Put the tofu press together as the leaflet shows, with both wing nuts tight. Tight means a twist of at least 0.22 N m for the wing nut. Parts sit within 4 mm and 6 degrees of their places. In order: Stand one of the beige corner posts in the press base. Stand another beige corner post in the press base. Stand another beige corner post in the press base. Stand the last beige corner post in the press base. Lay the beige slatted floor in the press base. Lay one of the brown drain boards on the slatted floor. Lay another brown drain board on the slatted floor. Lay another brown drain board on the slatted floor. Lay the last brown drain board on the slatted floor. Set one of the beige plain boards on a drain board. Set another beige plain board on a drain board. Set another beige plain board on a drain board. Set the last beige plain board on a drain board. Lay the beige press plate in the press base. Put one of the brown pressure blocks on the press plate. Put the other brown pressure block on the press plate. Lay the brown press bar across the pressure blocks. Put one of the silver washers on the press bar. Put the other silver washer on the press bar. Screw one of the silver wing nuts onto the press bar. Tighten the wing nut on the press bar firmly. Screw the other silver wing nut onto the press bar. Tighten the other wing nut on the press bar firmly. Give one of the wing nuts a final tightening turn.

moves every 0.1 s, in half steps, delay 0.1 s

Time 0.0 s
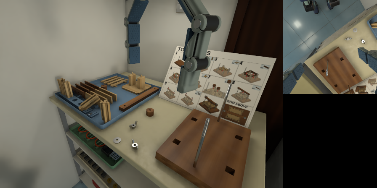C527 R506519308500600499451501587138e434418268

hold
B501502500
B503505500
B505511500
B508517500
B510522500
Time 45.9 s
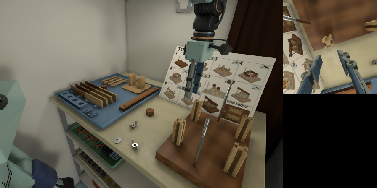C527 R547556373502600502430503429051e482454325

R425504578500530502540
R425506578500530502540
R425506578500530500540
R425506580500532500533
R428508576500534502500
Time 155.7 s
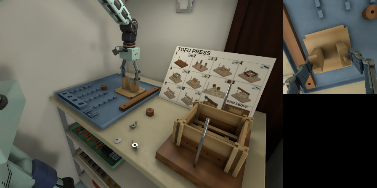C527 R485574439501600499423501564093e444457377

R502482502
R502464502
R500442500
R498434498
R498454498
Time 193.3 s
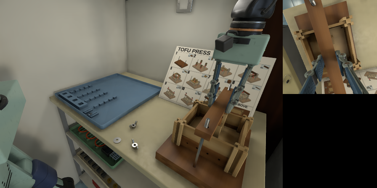C527 R559550338500600499423501564033e477449328

hold
R500500500
hold
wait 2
R496470502
R486444505500500500460
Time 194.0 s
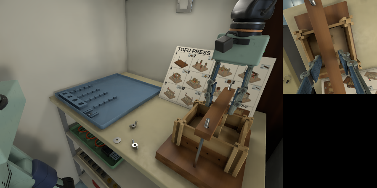C527 R558550338500600499423500564048e477449328

R451450517500500500460
R416476529500500502460
R400496538500500500462
R398512536500500500500
R398520534
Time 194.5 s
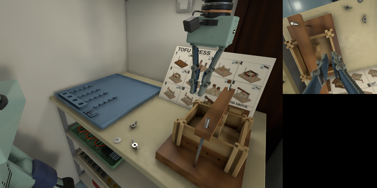C527 R540542345501600499423501564004e464436329

R400524534
R404526535
R402530534
R402528532
R398528532
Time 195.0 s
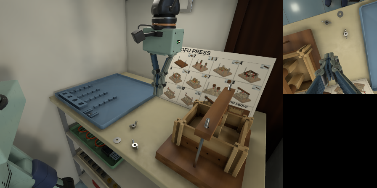C527 R512549354500600499423501564000e448426330

R398528532
R400528534500498500500
R400528534
R400526532
R402528536
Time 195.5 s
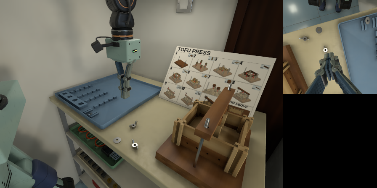C527 R484557363501600499423502564000e436422331

R402532538
R404534535
R404538531
R408546529e482510543
R416552527
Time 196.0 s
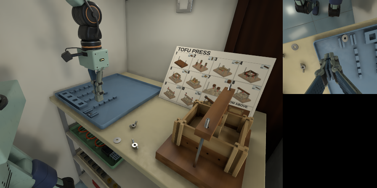C527 R457567372501600499423502564000e429421336

R441554521
R465548510
R488530505
R498514502
hold
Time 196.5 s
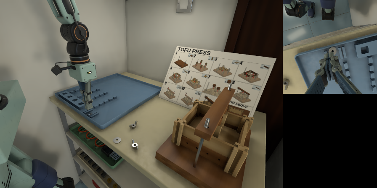C527 R446578376501600499423501564000e428427349

hold
hold
R500514502
R500530502
R500528502
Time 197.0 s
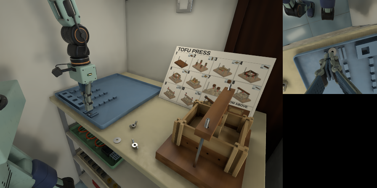C527 R446581377501600499423501563000e429428351

R500518500
R500512500
R502510502
R500508500
R500506500
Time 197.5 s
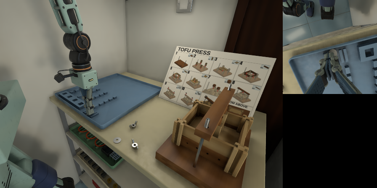C527 R446585377501600499423501564000e433431355

R504504502
R512502505
R518502505
R518504505
R518502507
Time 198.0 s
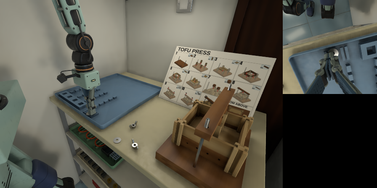C527 R448586377500600499423501563000e434432356

R518502509
R516502507
R516502505
hold
hold
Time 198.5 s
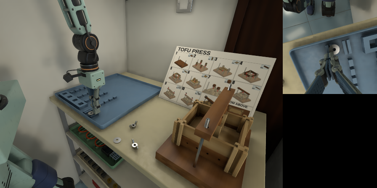C527 R452586379500600499423501564000e436433356

R500492500
R498480502500500500540
R488470501500500500540
R480466501500500500540
R484478501500500500539
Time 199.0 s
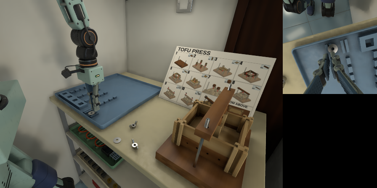C527 R451581379500600499423501564010e434430353

hold
hold
hold
hold
R490514495
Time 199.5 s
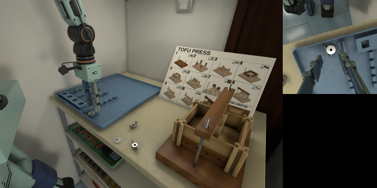C527 R449579380500600499423501564043e431428351

R482528493498500498500
R486530493
R496524498
R500512500
R500504500
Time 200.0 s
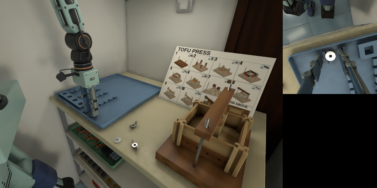C527 R447585378501600498423502564043e432432356

hold
R500500500500500500486
hold
hold
hold
hold
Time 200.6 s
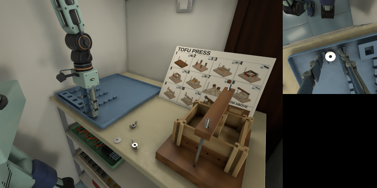C527 R447586378501600498423502564043e432432357

hold
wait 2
R500502500
R500504500
R500504500502500500491
hold
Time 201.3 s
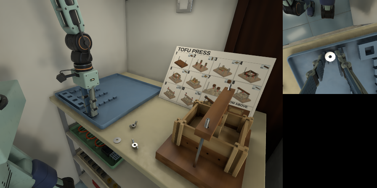C527 R447586378501600498423502564029e432432357

hold
hold
hold
hold
R500494502
R498478502
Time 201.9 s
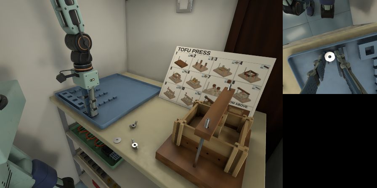C527 R447586378501600499423502564026e433432356

R498458502
R498440498
R498446498
R498474498
R500496500
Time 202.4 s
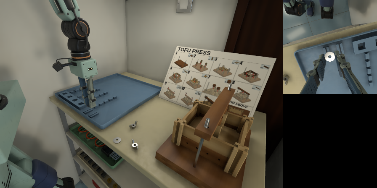C527 R446574378501600500423501564026e426425346

hold
hold
B500498500
B502494500
B504487500
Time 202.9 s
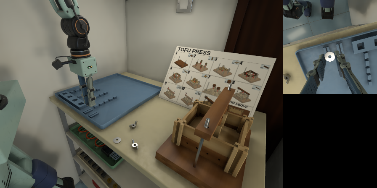C527 R447574378501600499423501564026e426425346

B505481500
B507476500
B508471500
B509468501
B510466501
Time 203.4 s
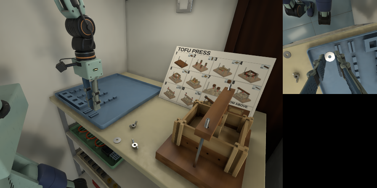C527 R455574370501600499423502564026e434425338

B510467500
B509468500
B508470500
B508473500
B507477500
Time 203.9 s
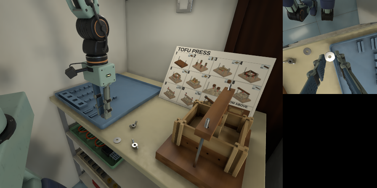C527 R468574357501600499423501563026e448425325

B505483500
B503490500
hold
hold
hold
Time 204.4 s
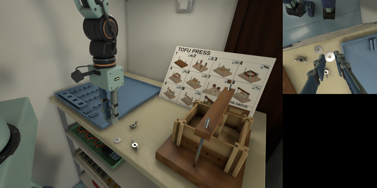C527 R474574351501600499423501563026e454425319

hold
hold
R514476503
R530452504
R556446505
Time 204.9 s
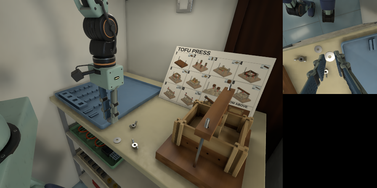C527 R475572352501600499423501563026e453424317

R578450508
R590454511
R594456509
R596460509
R596466509
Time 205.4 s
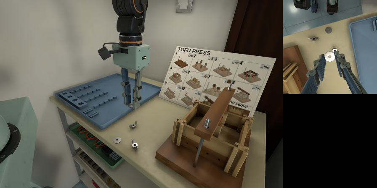C527 R496558354501600499423501563026e457422311

R597468512
R597470512500502500500
R598470510
R600472510
R602470510500500498500
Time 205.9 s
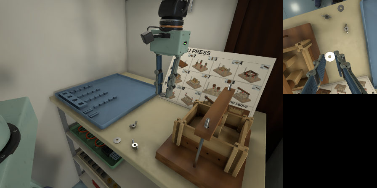C527 R523548357500600499423501564026e467426314

R600470510
R598470510
R598472510
R600474510
R602476510
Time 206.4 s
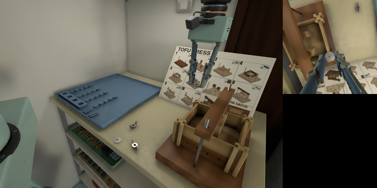C527 R550540360500600499423501564026e482435318

R602480510
R598488508
R576504506
R550518505
R522516503500500498500
